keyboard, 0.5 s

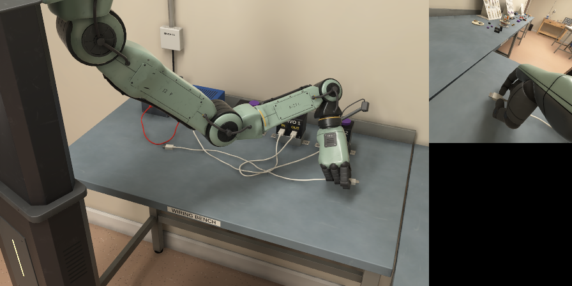R 372 829 1087, 34 94 -4, -29 6 -95, 3, tips 22 40 129, 25 70 132, 8 54 76, -14 50 68. Base. Camera 861, 0 54 84, 100 0 0

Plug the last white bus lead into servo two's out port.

> d1 r31 w37 k1 q20 x3 ring 0 2 -1
